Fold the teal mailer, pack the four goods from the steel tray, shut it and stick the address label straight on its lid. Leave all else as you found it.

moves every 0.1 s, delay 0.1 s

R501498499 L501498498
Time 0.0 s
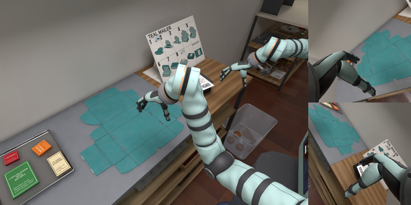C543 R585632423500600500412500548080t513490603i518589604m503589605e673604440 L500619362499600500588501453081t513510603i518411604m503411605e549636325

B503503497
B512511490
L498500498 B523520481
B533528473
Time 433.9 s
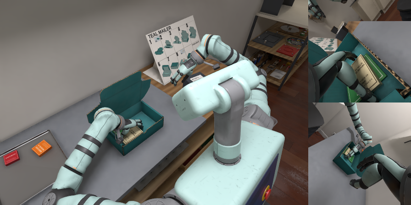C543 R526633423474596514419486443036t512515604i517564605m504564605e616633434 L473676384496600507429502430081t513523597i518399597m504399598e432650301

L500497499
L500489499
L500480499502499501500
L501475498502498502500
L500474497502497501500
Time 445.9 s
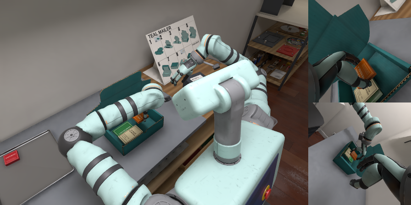C543 R526633424474596514419486443036t512515604i517564605m504564605e616633434 L485659398497600497566500425054t513493605i518427605m504427605e446615331

L507521512501496500500
L504525508501496499500
L502525504
L501524501e502523504
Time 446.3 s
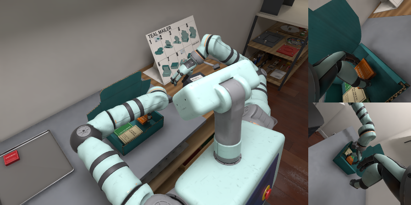C543 R526633424474596514419486443036t512515604i517564605m504564605e616633434 L487669403497600498570500428054t513493605i518427605m504427605e450622336

L501520499
L501511499
L500503499
L500499498
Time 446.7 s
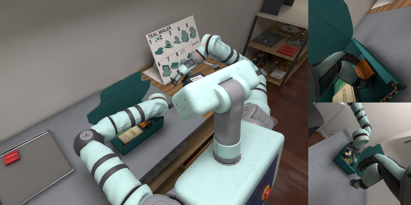C543 R526633423474596514419486443036t512515604i517564605m504564605e616633434 L488676403497600498570500428054t513493605i518427605m504427605e450627337

hold
hold
L500498499500499501500
L500499499
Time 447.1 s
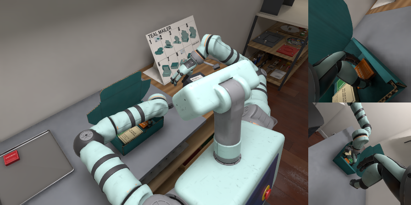C543 R526633423474596514419486443036t512515604i517564605m504564605e616633434 L488676403497600498570501429054t513493605i518427605m504427605e450627337

L500500498500500500500
L499501497
L499501497
hold
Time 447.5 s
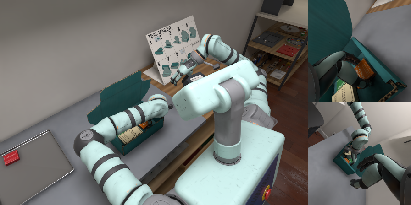C543 R526633423474596514419486443036t512515604i517564605m504564605e616633434 L487677403497600498570501429054t513493605i518427605m504427605e450627336

L500499499
Lt502490499i499507500
hold
hold
hold
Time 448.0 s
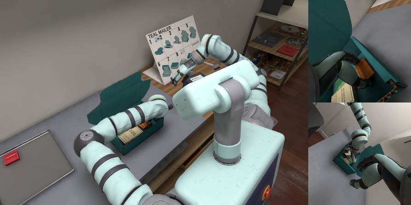C543 R526633424474596514419486443036t512515604i517564605m504564605e616633434 L487677403497600498570501429054t514493605i517427605m504427605e450627336

hold
L499498497
Lt499490500
hold
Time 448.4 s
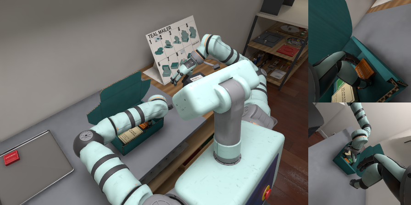C543 R526633423474596514419486443036t512515604i517564605m504564605e616633434 L487677403497600498570501429054t514493604i517427605m504427605e449627336

hold
Lt500495500i500504500m500502500
Lt501500500i500499500m500501500
Lt501501500m500499500
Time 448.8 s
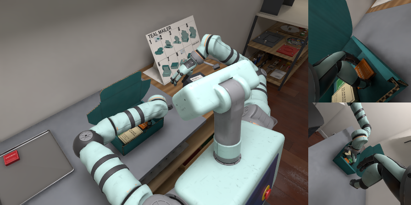C543 R526633423474596514419486443036t512515604i517564605m504564605e616633434 L487677403497600498570501429055t513494605i517427605m504427605e449627336

Lt501501500i500498500m500498500
Lt500502500i500498500m500497500
Lt500503500i500497500m500497500
Lt500506500i500494500m500495500
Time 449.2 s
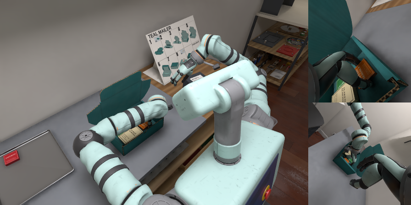C543 R526633423474596514419486443036t512515604i517564605m504564605e616633434 L487677403497600498570501429060t514496605i517424605m504424605e449627336

Lt499505500i500496500
hold
hold
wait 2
L500493498
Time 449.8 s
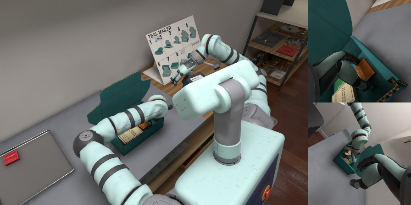C543 R526633423474596514419486443036t512515604i517564605m504564605e616633434 L487677403497600498570501429069t513501605i517420605m504420605e449627336

L500482498
L500474496
L500472494500501500500
L497472490500503500500
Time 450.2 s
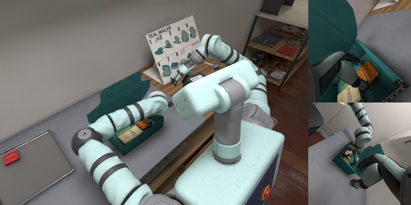C543 R526633424474596514419486443036t512515604i517564605m504564605e616633434 L487669402497600498570501428069t513501605i517420605m504420605e449621335

L494471485500504500500
L490474480500504500500
L485480477500504500500e483495478
L487488481
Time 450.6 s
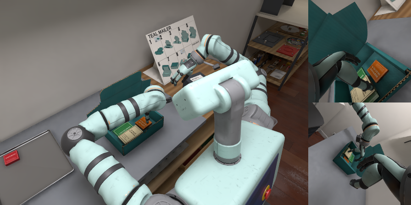C543 R526633423474596514419486443036t512515604i517564605m504564605e616633434 L484658395497600499566501424069t513501605i517420605m504420605e443615327

hold
L499498498499500500500
hold
hold
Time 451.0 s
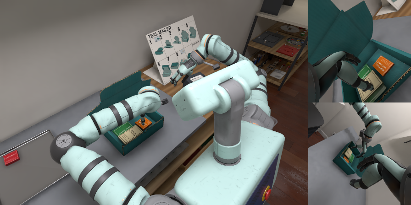C543 R526633424474596514419486443036t512515604i517564605m504564605e616633434 L481656392497600498564501424069t513501605i517420605m504420605e441614325

L490497487500501500500
L479495476500502500500t500495501i500503501m500502500
L474495471500502500500t500499500i500502500
L472495471500502500500t500499500m500501500e481508463
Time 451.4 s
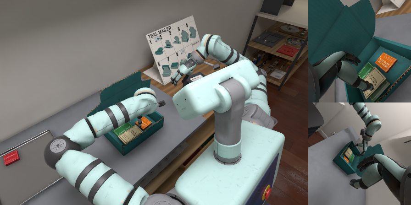C543 R526633423474596514419486443036t512515604i517564605m504564605e616633434 L475655386497600498563501422066t513499605i517421606m504421605e435615315

L471495470500502500500t500496500i500503500m500501500
L470496469500502500500t499500500i500501500m500502500
L470498469499502500500t499500500m500501500
L470499471t500496500i500503500m500502500
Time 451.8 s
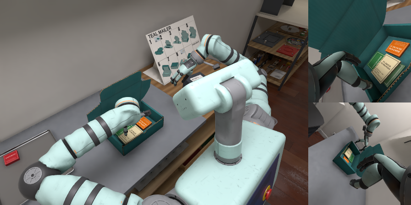C543 R526633423474596514419486443036t512515604i517564605m504564605e616633434 L462654373497600499560501420062t513498605i517424606m504423605e429618295

L469499473t500502500i500499500m500501500e493510458
L467498475t500497500i500502500m500502500
L464499479t500501500i500498500m500499500
L461499483m500499500
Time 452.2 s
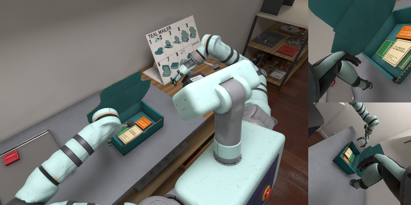C543 R526633423474596514419486443036t512515604i517564605m504564605e616633434 L448654362497600498560500420060t513497605i517425606m504424605e427620277

L459500485m500499500
L458500487
L458501489
L458500490
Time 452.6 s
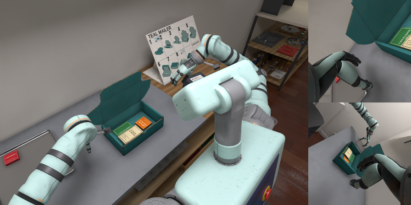C543 R526633423474596514419486443036t512515604i517564605m504564605e616633434 L430655355497600498560500420061t513497605i517423606m504423605e429622265

L459500491
L461499492501499501500
L461501493
L461502494500499501500
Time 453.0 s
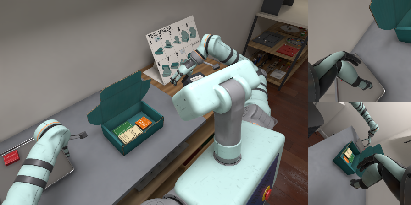C543 R526633423474596514419486443036t512515604i517564605m504564605e616633434 L412655352497600498560501420062t513497605i517423606m504423605e430623261

L460504496
L460504499
L460505501
L461506502500499501500
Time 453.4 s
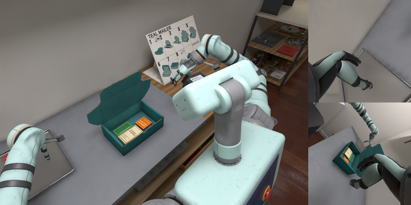C543 R526633423474596514419486443036t512515604i517564605m504564605e616633434 L394657351497600498561500421062t513497605i517423606m504423605e429626264

L463507502
L464506503
L466506504501499501500
L468508505
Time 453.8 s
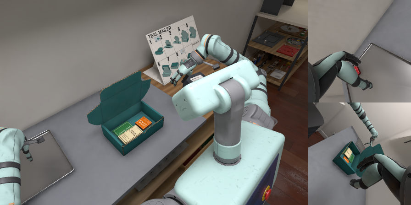C543 R526633423474596514419486443036t512515604i517564605m504564605e616633434 L377661352497600498561500421062t513497605i517423606m504423605e427631273

L471509505500499501500
L473508505
L475509505
L478510505
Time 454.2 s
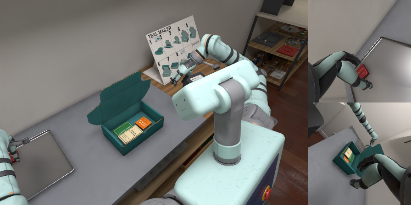C543 R526633423474596514419486443036t512515604i517564605m504564605e616633434 L363665353497600498562500422062t513497605i517423606m504423605e427633284

L481512506
L485514506501500500500
L492508504
hold
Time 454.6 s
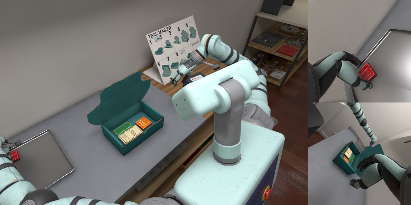C543 R526633423474596514419486443036t512515604i517564605m504564605e616633434 L355672355498600499562500422062t513497605i517423606m504423605e428634296

L503498500
hold
hold
hold
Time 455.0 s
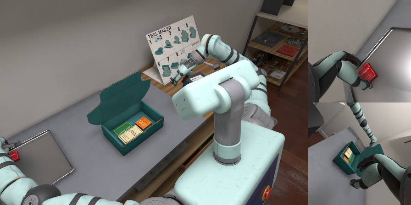C543 R526633423474596514419486443036t512515604i517564605m504564605e616633434 L355672356498600499562501422062t513497605i517423606m504423605e428634296

hold
L503498500
L504498500
hold
hold
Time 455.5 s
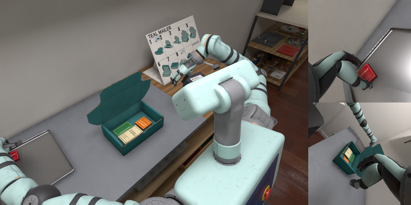C543 R526633423474596514419486443036t512515604i517564605m504564605e616633434 L355672356497600499562501422062t513497605i517423606m504423605e428634296

hold
L502499499
L501501498
L501503498
L501504498
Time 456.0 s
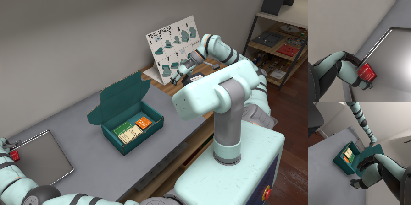C543 R526633423474596514419486443036t512515604i517564605m504564605e616633434 L355673356498600499562501422062t513497605i517423606m504423605e428635296

L501504498
L501504499
L502504499
L502503498
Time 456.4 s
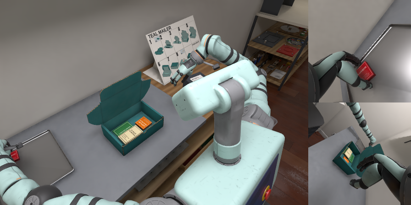C543 R526633423474596514419486443036t512515604i517564605m504564605e616633434 L355676356498600499562501422062t513497605i517423606m504423605e428636296

L501503498
hold
hold
hold
hold
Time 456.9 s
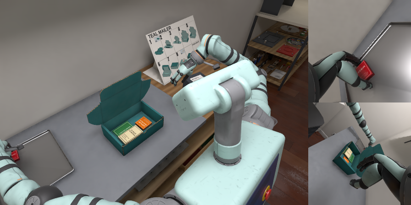C543 R526633423474596514419486443036t512515604i517564605m504564605e616633434 L354677356497600499562501422061t513497605i517423606m504424605e429636296

Lt500502500m500501500
Lt500496500i500506500m500507500
Lt500491500i500510500m500512500
Li500510500
Lt500492500i500509500m500505500
Lt500505500i500504500m500500499
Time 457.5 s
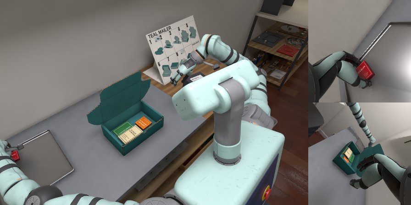C543 R526633423474596514419486443036t512515604i517564605m504564605e616633434 L354677356497600499562501422047t513492605i517432606m504433606e429636296

Lt500501499i500501499m500502499
Lt500495499i500502499m500503499
Lt501489499i500503499m500504499
Lm500503500
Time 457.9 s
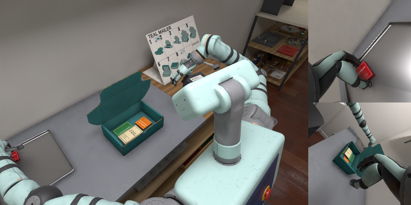C543 R526633423474596514419486443036t512515604i517564605m504564605e616633434 L354677356498600499562501422047t513493605i517434605m504434605e429636296

Lt500490500i500506500m500506500
hold
Lm500506499
Lt500490499
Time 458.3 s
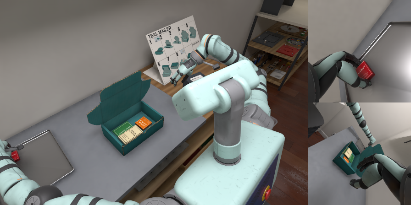C543 R526633423474596514419486443036t512515604i517564605m504564605e616633434 L354677356497600499562501422046t513493605i517435605m503435605e429636296

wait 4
L502499498
hold
hold
L502497499
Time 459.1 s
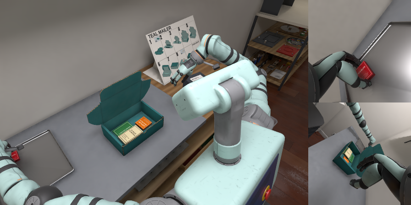C543 R526633423474596514419486443036t512515604i517564605m504564605e616633434 L354677355497600499562501422045t513493604i517435605m503435605e429636296

L502494499
L502490498
L504487498
L511484498
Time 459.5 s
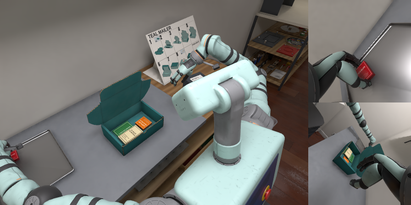C543 R526633423474596514419486443036t512515604i517564605m504564605e616633434 L354674355498600499562501422045t513493604i517435605m503435605e428635295

L519483497
L523484496500500500500
L525485495499500500500
L527486495
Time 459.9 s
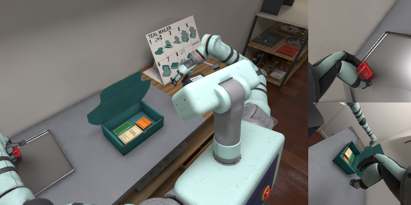C543 R526633423474596514419486443036t512515604i517564605m504564605e616633434 L362668354497600499562501422045t513493604i517435605m503435605e427635283

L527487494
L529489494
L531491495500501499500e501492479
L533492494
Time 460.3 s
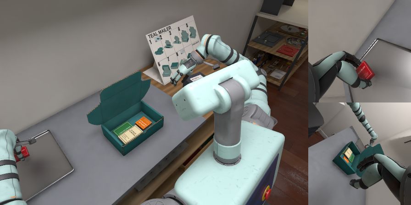C543 R526633423474596514419486443036t512515604i517564605m504564605e616633434 L374664352496600498562501422045t513493604i517435605m503435605e427632272

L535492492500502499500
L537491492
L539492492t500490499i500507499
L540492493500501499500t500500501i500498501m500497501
